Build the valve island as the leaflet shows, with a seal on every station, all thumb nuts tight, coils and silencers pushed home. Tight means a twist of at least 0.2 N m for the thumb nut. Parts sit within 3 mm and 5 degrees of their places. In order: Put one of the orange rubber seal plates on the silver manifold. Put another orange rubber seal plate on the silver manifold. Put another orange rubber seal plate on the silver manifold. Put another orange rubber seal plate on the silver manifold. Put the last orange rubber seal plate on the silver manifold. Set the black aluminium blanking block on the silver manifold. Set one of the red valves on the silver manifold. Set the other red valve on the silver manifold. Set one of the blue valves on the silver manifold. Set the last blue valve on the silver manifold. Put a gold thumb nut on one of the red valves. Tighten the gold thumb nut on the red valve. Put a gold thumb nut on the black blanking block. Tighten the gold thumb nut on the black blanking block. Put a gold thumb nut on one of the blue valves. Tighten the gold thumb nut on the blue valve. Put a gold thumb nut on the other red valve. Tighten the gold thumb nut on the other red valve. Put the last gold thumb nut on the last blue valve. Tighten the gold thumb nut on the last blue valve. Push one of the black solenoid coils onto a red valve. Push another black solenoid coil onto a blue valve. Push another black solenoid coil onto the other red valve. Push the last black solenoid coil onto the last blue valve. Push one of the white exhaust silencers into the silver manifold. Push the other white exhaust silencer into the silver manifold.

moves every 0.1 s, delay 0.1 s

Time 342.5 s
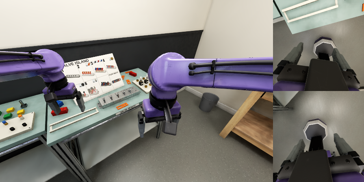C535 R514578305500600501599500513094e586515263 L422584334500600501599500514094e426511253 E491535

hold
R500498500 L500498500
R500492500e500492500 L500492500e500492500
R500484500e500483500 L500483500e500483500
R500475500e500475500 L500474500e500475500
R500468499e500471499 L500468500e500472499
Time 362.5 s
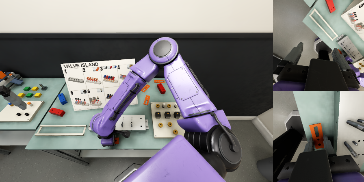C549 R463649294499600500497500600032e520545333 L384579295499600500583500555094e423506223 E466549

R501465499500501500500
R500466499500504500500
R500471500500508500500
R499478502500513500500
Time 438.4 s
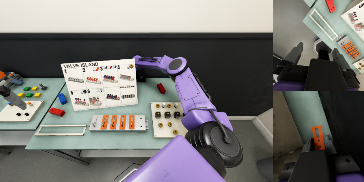C549 R470647411447584508515501599039e543569342 L384578295499600500583500555094e422506223 E466549

R500503500
hold
hold
R500503500500500500497
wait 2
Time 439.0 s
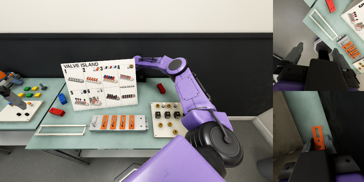C549 R470647412447584508515501599038e543570343 L384578295499600500583500555094e422506223 E466549

R500503500500500499497
hold
R500503501500500499497
hold
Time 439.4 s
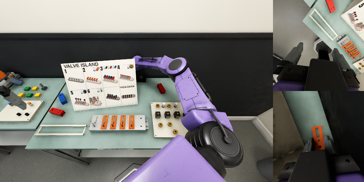C549 R470647412447584508516501599033e543569343 L384578295499600500583500555094e422506223 E466549

R500503501500500500497
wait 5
R500502501
R500500501
R501499501
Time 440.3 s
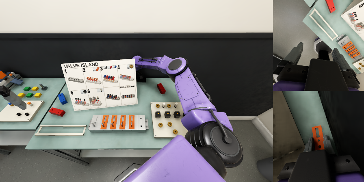C549 R470647412447584508516501599032e543569343 L384578295499600500583500555094e422506223 E466549

R501497501
R500495500
R500493499
R500493499
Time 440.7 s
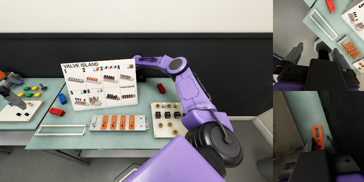C549 R470646411447584508516501599032e543569342 L384578295499600500583500555094e422506223 E466549

R502493500
R503493500
R506492500
R507491499
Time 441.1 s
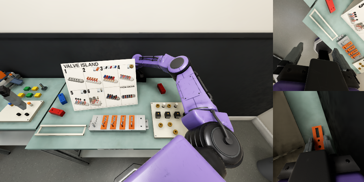C549 R471644411447584508516501599032e545567342 L384579295499600500583500555094e422506223 E466549

R509490499
R509491498
R509490499
R509490499
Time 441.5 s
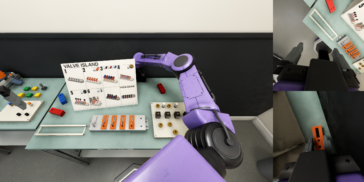C549 R473641411447584508516501599032e548564342 L384578295499600500583500555094e422506223 E466549

R509489499
R509489499
R509489499
R509489500
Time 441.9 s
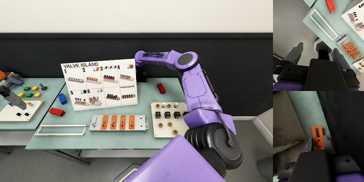C549 R477637411447584508516501599032e551562341 L384579295499600500583500555094e422506223 E466549

R507491499
R505494499
R503496499
hold
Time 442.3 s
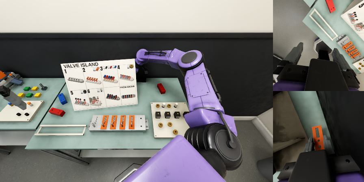C549 R478635411447584508516501599032e553561341 L384578295499600500583500555094e422506223 E466549

hold
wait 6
R504500500
R511500499
R520500499
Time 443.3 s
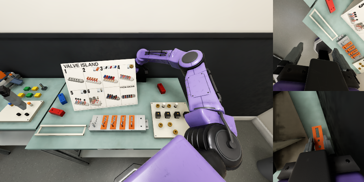C549 R480635410447584508516501599032e554560341 L384579295499600500583500555094e423506223 E466549

R528499498
R533498497
R536499496e532501493
R537498495
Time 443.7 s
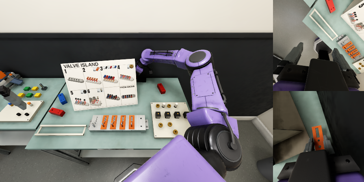C549 R488634410447584508516500599032e560560340 L384579295499600500583500555094e422506223 E466549

R538498493
R540497492500502499500
R541496489500505498500
R545492483499509497500
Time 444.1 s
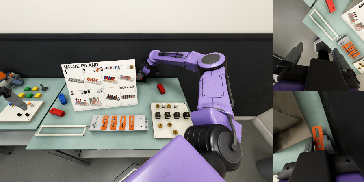C549 R502635407448585509518500598032e574560335 L384580295499600500583500555094e422506223 E466549

R548488474499513497500
R547484466498515496500
R541482460498515496500e561533456
R526483457497515496500
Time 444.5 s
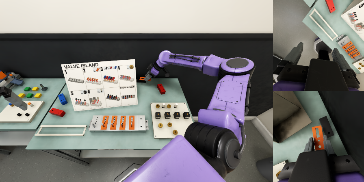C549 R516631400452587515530500595031e587560327 L384580295500600500583500555094e422506223 E466549

R514484458497516495500
R503483460496518494500 L499500500
R499481461496519493500
R498480461496520492500 L499500500
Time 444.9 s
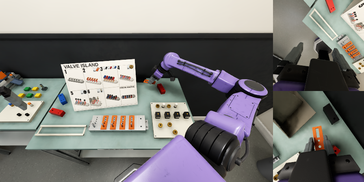C549 R520624385461590520549502587031e602579314 L384579295499600500583500555094e422506223 E466549

R498479460495520492500
R496481459495520492500
R494484459495520493500
R491489459495520494500
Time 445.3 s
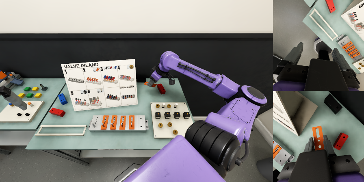C549 R520619374472593523565501576031e603581312 L384579295499600500583500555094e422506223 E466549

R488492459496519495500
R481494460497518496500
R472495460498518497500
R463496461498518499500
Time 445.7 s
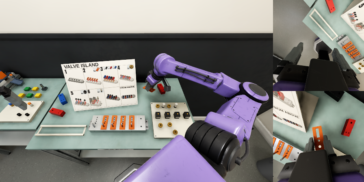C549 R515616361482595525580500560031e602578313 L384579295499600500583500555094e422506223 E466549

R456497461498517500500e468443528
R452498463498517500500
R450499465499516500500
R450501468501515501500
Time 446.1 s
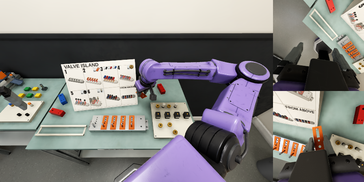C549 R500615348489596527591499541031e589555324 L384579295499600500583500555094e422506223 E466549

R451502469503513502500
R451505469505511502500
R450507468506510502500
R448509468507510502500
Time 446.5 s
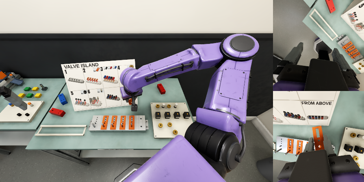C549 R486616339492595532596499529031e574541328 L384579295499600500583500555094e422506223 E466549

R447509468507510503500
R448510469507509503500e418477489
R449511471507509503500
R450512474507509503500
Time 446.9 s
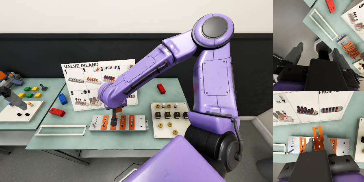C549 R468619328495591541599498516031e541527327 L384579295499600500583500555094e423506223 E466549

R451512476507509503500e428496478
R453511479506509503500
R456511482506509502500
R459510485505507502500e448508478
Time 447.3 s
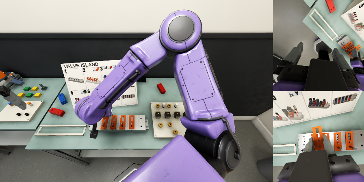C549 R453622322497588548600500506031e518526319 L384578295499600500583500555094e423506223 E466549

R462511486504506501500
R467511488504505501500
R472510490503504501500
R478508494503503501500e477511489
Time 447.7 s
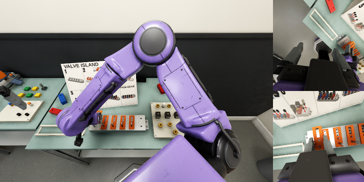C549 R442626318500585552600500499031e504529312 L384579295499600500583500555094e423506223 E466549

R484505496
R491503498501501500500
hold
hold
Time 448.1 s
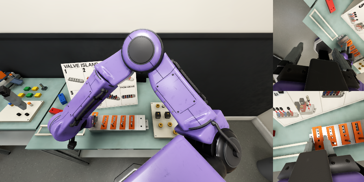C549 R438628317501584554600500497031e500532311 L384579295499600500583500555094e423506223 E466549

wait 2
R500501500
R500502501
R500504501
R500504501
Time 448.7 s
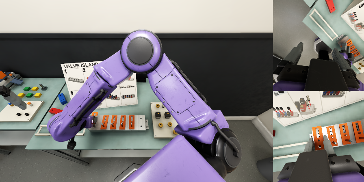C549 R438628317501584554600500497031e500532311 L384579295499600500583500555094e422506223 E466549

R500505501
R500505501
R500506501
R500506501
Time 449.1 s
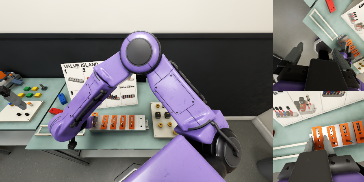C549 R438629317501584554600500497031e499533311 L384579295499600500583500555094e422506223 E466549

R500505500
R500505500
R500505500
R500505500
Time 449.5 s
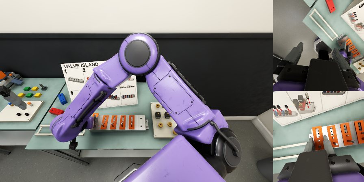C549 R438631317501584554600500497031e499534311 L384579295499600500583500555094e422506223 E466549

R500505500
hold
hold
hold
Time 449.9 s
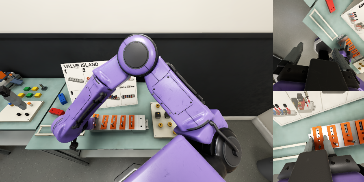C549 R438633317501584554600500497031e498534311 L384579295499600500583500555094e422506223 E466549

hold
R500502501
R500504501
R500506501
R500507501
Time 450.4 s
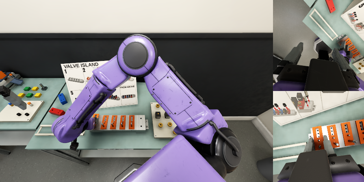C549 R438633317501584554600500497031e498535311 L384579295499600500583500555094e422506223 E466549

R500508501e497506502
R500508500
R500508500
R500507500
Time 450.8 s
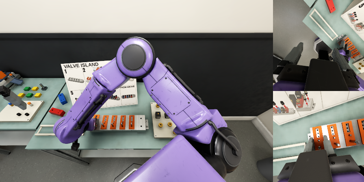C549 R438636317501584554600500497031e497536311 L384579295499600500583500555094e422506223 E466549

R500507500
R500506500
R500506500
R500505500
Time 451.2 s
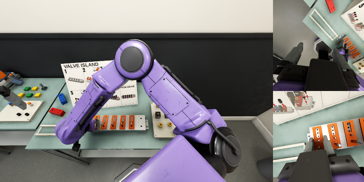C549 R438638317501584554600500497031e496537311 L384579295499600500583500555094e422506223 E466549

hold
R500501500500500500510
hold
R500501500
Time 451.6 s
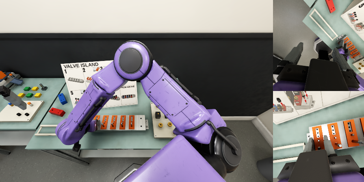C549 R438639317501584554600500497041e495538311 L384579295499600500583500555094e422506223 E466549

hold
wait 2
R501489500
R501478500e510489502
R501468500499500500500
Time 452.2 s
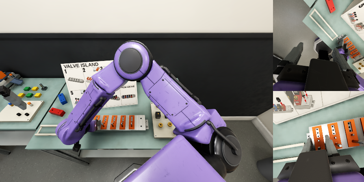C549 R438637317501584554600500497041e497536311 L384579295499600500583500555094e423506223 E466549

R502466500497498500505
R508470503494495499500
R517477506491492499503e537491525
R530483512488490498500
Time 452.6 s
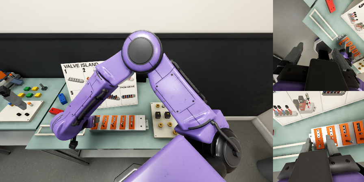C549 R440627318500586551600500500046e505531315 L384579295499600500583500555094e422506223 E466549

R541487517487489498500
R551489522486489498500e573502538
R558490525486489498503
R563492527486489497500e588514531
